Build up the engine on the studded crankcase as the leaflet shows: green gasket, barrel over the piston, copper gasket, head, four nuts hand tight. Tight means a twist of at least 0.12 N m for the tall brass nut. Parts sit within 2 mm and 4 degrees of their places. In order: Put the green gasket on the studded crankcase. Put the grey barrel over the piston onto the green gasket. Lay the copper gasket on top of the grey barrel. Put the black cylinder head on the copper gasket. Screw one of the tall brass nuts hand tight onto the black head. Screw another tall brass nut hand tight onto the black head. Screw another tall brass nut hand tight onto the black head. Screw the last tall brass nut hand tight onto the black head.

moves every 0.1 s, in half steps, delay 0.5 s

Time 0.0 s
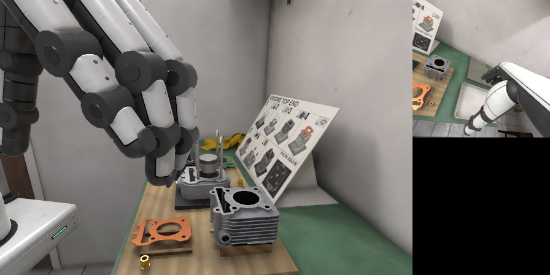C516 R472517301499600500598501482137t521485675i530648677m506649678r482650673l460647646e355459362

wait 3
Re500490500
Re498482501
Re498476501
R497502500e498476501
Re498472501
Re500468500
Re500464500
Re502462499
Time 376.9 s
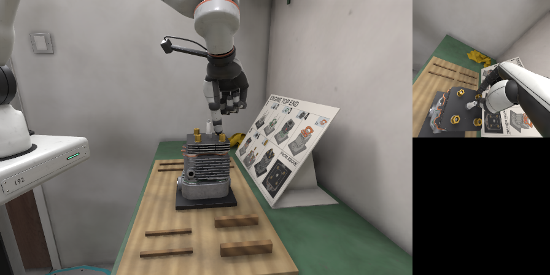C516 R506538404500600499524500597000t516554676i524582678m509561596r486557586l471557577e410430380

R503496497500486500500t500498499i501501499m500500501
R500498500500452500500i501501499
R497498500499418498500t501493500i500504499m500500502r500500501l501499501
R497500500500402500500t503492501i498506500m500500503r499500503l500499503
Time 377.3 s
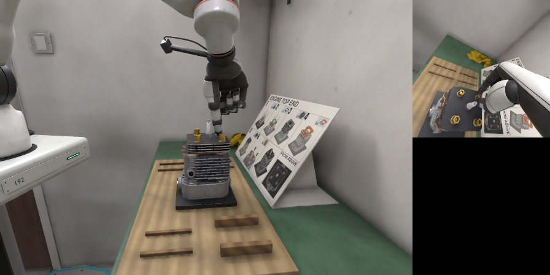C516 R506538404500600499523500597000t517553676i524583679m509562595r487557585l470557577e410430380

R497502500500398503500t503494501i498505500m500501505l500499505
R497502500498394504500t503497501i498501501m499501505r499500503l500499505
R496502498497394503500t502499500i498499500m500500503r500500503l500500503
R496502498497394503500i499498500m500500503r500500503l501500502
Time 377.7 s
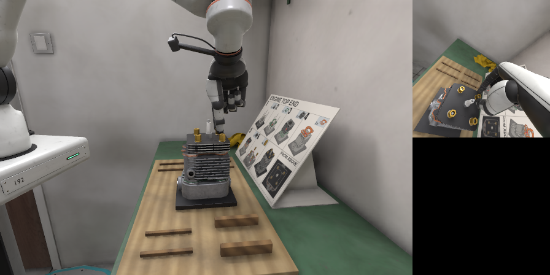C516 R507538404501600499499501600001t516551675i525586678m509562596r487557586l470557578e415433380

R497502497497390503500t501500500m500500503r500500503
R499502498497412503500
R499502498497458503500
hold
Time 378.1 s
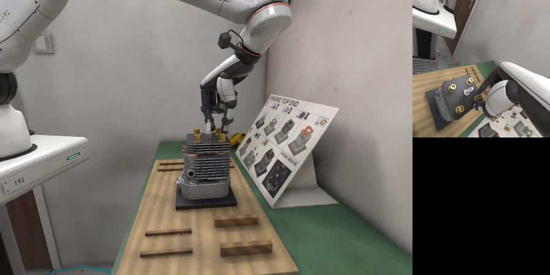C516 R507538405502600500430501571011t520544676i523591679m509562602r486557590l470555583e431447384

R496500495498498501500
R496498498
hold
R497498500t500504500i500495500
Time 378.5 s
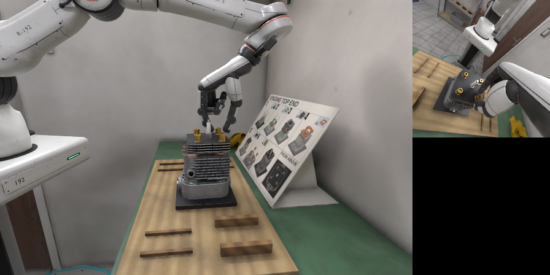C516 R507538405501600501401501511011t521544676i522589678m509562605r486557593l470555584e438457393

R497498503
R498498504500502500500t500504500i500494500
Rt501504500i501494500
R497498497500506500500t501504500i501494500
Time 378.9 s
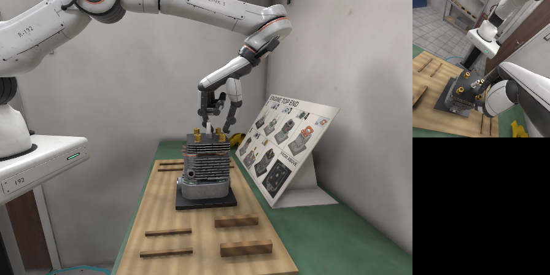C516 R507538404500600500400500509011t521544676i522589678m509562605r486557593l470555584e438459394

R496498498500514500500t500504500i500499499
R497498497500528500500t500505498i501492497
R499498498500546500500t502518494i503481493m500500496r500501497l500501497
R497498497502558499500t504529489i506470488r500500496l501500496
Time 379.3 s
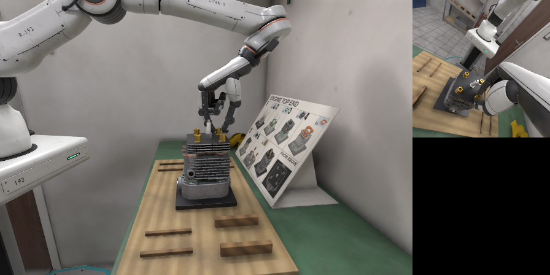C516 R507538405500600500401500510003t521549676i522584679m509562605r486557593l470555584e439459395

R496498498502562499500t505531488i506468486m500500495r500500496l501501496
R499496498502564499500t506532487m500500495r500500496l501501496
R499496498503564497500t508532487r500500496
R499496498503550497500t510529489i505473488m500500496r500501496l500501497
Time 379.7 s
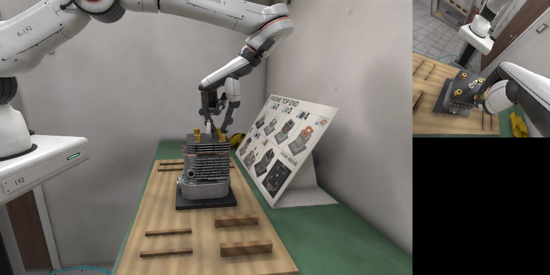C516 R507538405500600499403500525001t521550676i523582678m509562605r486557593l470555584e438458393

Rt512526491i504476490m500500496r500501496l500501497
Rt513522493i503479492m500500496r500501496l500501497
R500496500500500497500t514524491i503478491m500500496r500501496l500501497
Rt514527490i503475489m500500496l500501497
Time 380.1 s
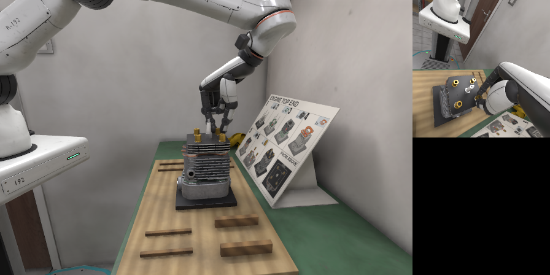C516 R507538405499600498425501566000t516551676i523579678m509563599r486557588l470557579e435453387

R500496500t515531488i505471487m500501496r499502498
Rt508516496i502485495m500500499r500501500l500500499
Rt499500500i499500500m500500503r500499501l500499502
Rt500499500i500501500m500500503
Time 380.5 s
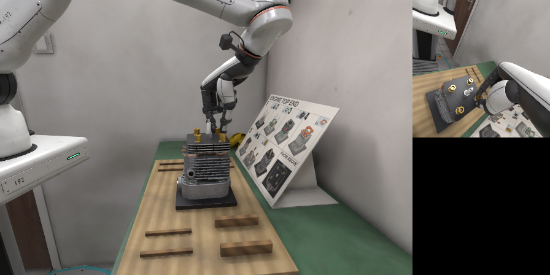C516 R506538405500600499437501577000t515551676i524579678m509563593r486558582l469558575e431448384

Rt500498500i499502500m500500502r500499501
Rt501498500i499502500
Rt500497500i499502500
Rt503495500i499506499m500499504r500499503l501500502
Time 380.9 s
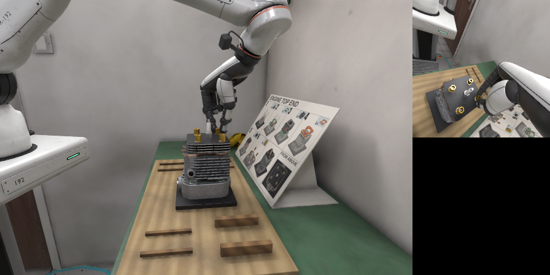C516 R506538405500600499436501577000t514551676i524579678m509563591r486559581l469559573e431448384

Rt505496500i498507499m500499507r500499506
Rt505497501m500499507r500498505l501497505
Rt504499501i499502501m500500507r500500503l501497505
Rm500500503r500500503
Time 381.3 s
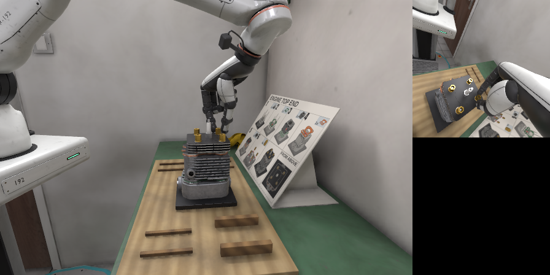C516 R507538405501600499437501578004t514548676i523583678m509563593r486558582l469558575e431448384

Rm499500503r500500503l500500503
Rt501500500m499500502r500500503l500500503
Rr499500503
Rl501500502
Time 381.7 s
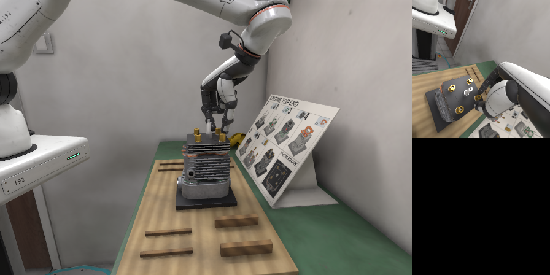C516 R507538405501600499437501578011t519544676i522590677m509562601r486556588l470556579e431448384

R497486500500502500500t500495500i499504500m500500501r500501502
R497466500500504500500t500492500i499508500
R487444498500506500500
R472432495500510500500
R448440494502512499500
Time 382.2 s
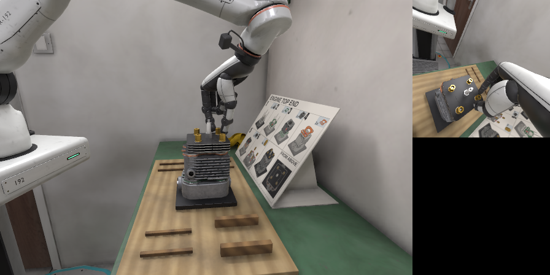C516 R507538405501600499437501578011t521544677i522589679m509562605r486556592l470555584e431448384

R424456491501512502500
R409470488501514502500
R403474488501514502500
R404476489501512502500
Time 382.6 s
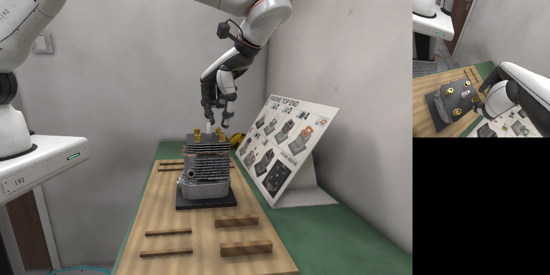C516 R506531405501600499439501579020t521537677i521595679m509562606r486557594l470555585e429445384

R410478490500512503500
R420480492500510503500
R432482494501508502500
R455490496501506502500
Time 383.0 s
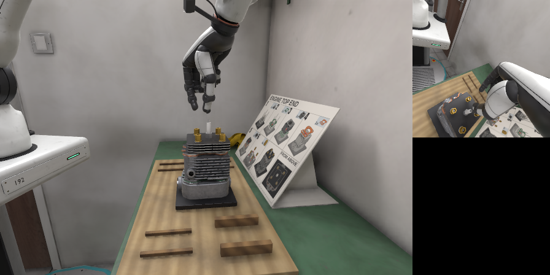C516 R492522404501600499447501585022t521536677i521597679m509562606r486557594l470555585e413431383

R479496497
hold
hold
hold
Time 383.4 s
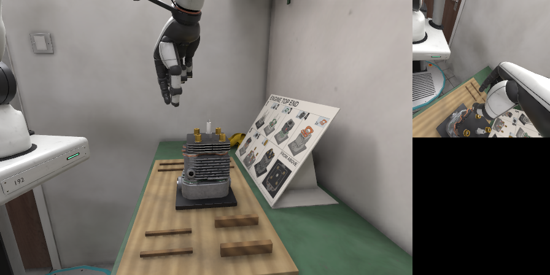C516 R473517402502600499455502589022t521536677i521597679m509562606r486557594l470555585e393421383

hold
hold
hold
hold
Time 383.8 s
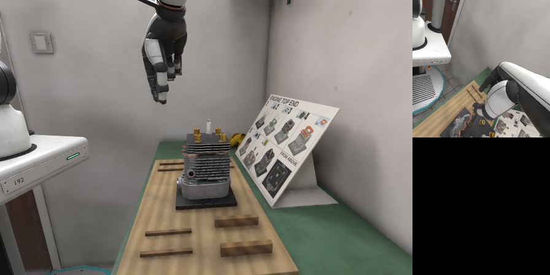C516 R467516401502600499457501590022t521536677i521597679m509562606r486557594l470555585e387419383

hold
hold
hold
hold
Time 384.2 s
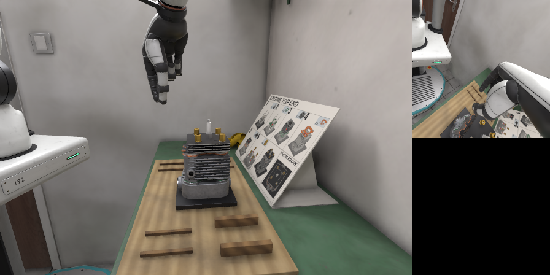C516 R467516401501600499457501590022t521536677i521597679m509562606r486557594l470555585e387419383

hold
hold
hold
hold
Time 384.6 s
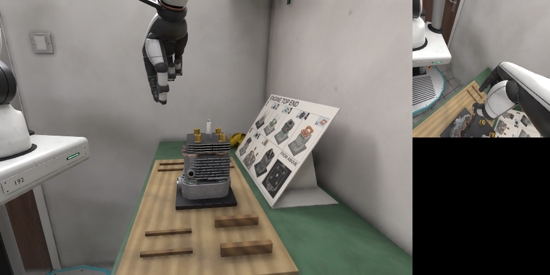C516 R467516401501600499457501590022t521536677i521597679m509562606r486557594l470555585e387420383

done
